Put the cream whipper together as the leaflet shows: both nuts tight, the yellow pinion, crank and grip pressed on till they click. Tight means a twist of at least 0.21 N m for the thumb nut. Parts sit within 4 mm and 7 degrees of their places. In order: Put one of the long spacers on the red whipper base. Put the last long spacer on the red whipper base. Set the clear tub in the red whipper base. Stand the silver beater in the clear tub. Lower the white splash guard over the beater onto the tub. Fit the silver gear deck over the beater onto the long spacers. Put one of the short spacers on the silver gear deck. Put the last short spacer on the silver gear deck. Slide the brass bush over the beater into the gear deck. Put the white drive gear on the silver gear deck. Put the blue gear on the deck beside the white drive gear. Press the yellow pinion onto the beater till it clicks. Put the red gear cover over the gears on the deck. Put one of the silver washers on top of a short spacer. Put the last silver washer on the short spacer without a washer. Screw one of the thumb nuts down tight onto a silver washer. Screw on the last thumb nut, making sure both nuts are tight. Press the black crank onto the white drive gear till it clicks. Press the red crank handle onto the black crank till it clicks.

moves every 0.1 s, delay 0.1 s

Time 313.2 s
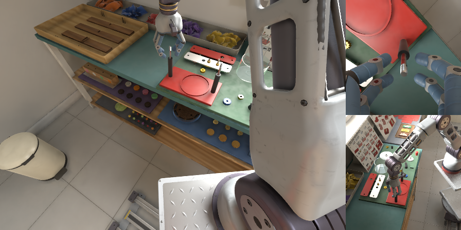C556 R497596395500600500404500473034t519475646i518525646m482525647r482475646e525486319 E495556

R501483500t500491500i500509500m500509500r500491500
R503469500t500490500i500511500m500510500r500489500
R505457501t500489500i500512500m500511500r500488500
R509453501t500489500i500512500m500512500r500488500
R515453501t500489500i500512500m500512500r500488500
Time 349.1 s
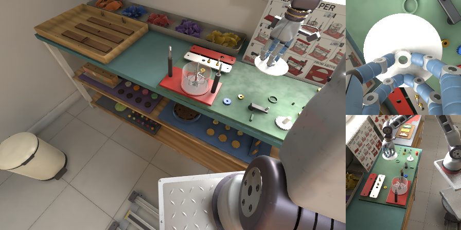C556 R591593380500600500425500434021t518482646i518518646m482506646r482495646e565477307 E495556

R451480499499493500500
R450480498499493501500
R450481499500493501500
R450481499500493501500
R449482498500493501500
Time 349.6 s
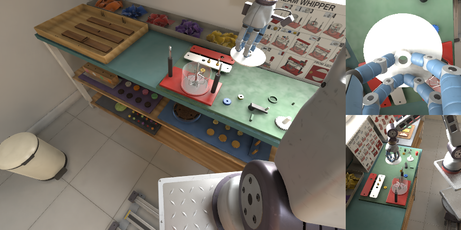C556 R563582379501600500434500425021t518482646i518518646m482506646r482495646e553471299 E495556

R449482498500493500500
R448485498500493500500
R447490499500493501500
R451501500500493501500
R458512500499494501500
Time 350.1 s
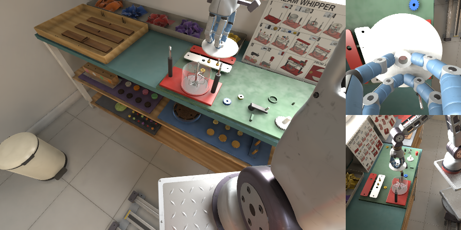C556 R535574378501600501445501417021t518482646i518518646m482506646r482495646e543469294 E495556

R472522500499496501500
R486527499
R496523499
R499515500
R500507500
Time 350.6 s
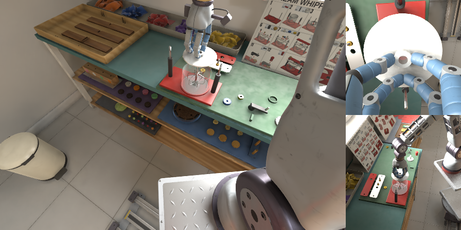C556 R522584378500600499450500413021t518482646i518518646m482506646r482495646e538472300 E495556

R500502500
hold
hold
R501504500
R501508501
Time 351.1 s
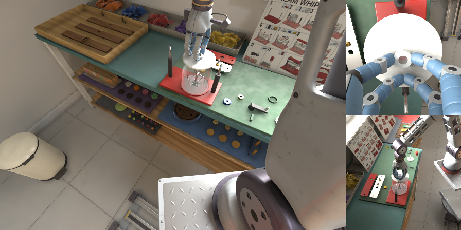C556 R522587378500600500450500413021t518482646i518518646m482506646r482495646e538472301 E495556

R500508501
R500507501
R500509501
R501513500
R500516500
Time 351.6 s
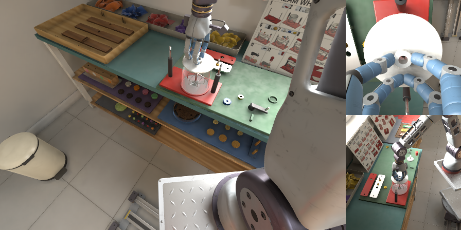C556 R522592379500600500450499413021t518482646i518518646m482506646r482495646e537474303 E495556

R500517500
R500514500
R500508500
R500503500
hold
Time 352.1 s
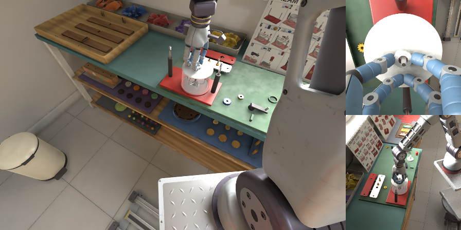C556 R522599379500600500450499413021t518482646i518518646m482506646r482495646e537476307 E495556

hold
R500503500
R500506499
R500507499
R500505500
R500503500
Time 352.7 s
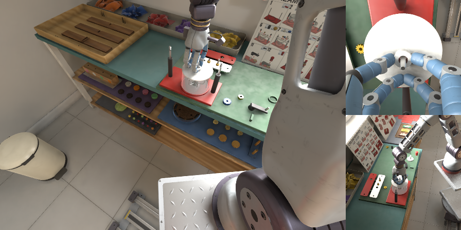C556 R522601378500600500450499413021t518482646i518518646m482506646r482495646e537476308 E495556

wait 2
Rt500507498i500490497m500491496r500509496
Rt500501500i500499500m500499500r500501500
Rt500499500i500501500m500501500r500499500
hold
R500497500t500499500i500501500m500501500r500499500
R500493500t500499500i500501500
R500489500t500495500i500505500m500505500r500495500
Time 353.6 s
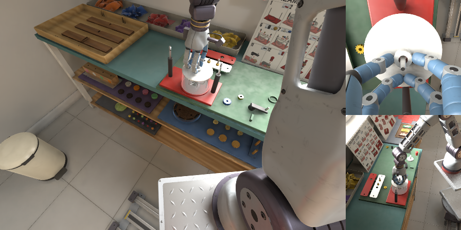C556 R522600378500600500450499413025t518479646i518520646m482508646r482493646e536476308 E495556

R500488500t500491500i500509500m500512500r500488500
R500492500t500490500i500510500m500518500r500482500
R500497500t500494500i500506500m500516500r500484500
Rt500499500i500502500
Ri500499500
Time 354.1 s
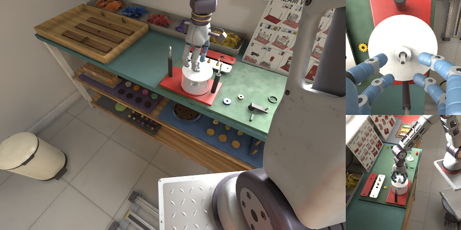C556 R522596378500600500450500413045t518469646i518530646m482525646r482475646e537475306 E495556

R500499500t500499500i500501500m500505500r500494500
R500492500t500494500i500505500m500507500r500492500
R501483502t500493500i500507500m500509500r500491500
R504472506
R508467513
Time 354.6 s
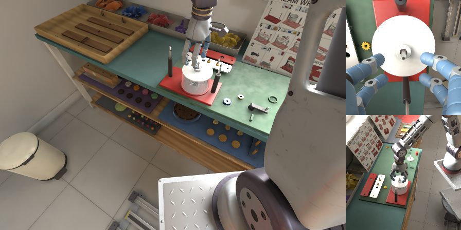C556 R522591379500600500450500413054t518464646i518534646m482535646r482465646e537474304 E495556

R514476523500499499500
R519493531
R522510537500499500500
R523521539
R523528538
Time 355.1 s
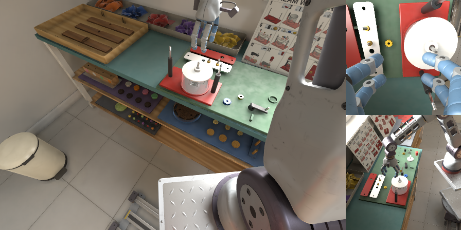C556 R531586394500600500451500413057t518463646i518536646m482537646r482463646e540477310 E495556

R522530536501499500500
R521533534
R519533531
R513531522
R508528512
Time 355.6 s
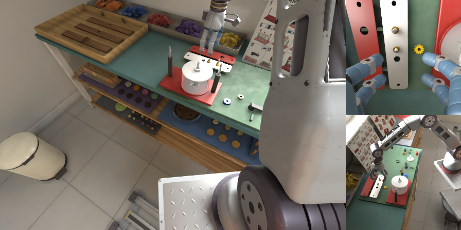C556 R542603412500600500452500412057t518463646i518536646m482537646r482463646e545492329 E495556

R503521505
R500514502
R499507500
hold
hold
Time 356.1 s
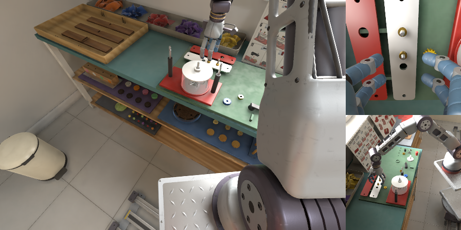C556 R544611414500600500452500412057t518463646i518536646m482537646r482463646e545497335 E495556

hold
R500507500
R501516501
R501523501
R500523501
R500519500
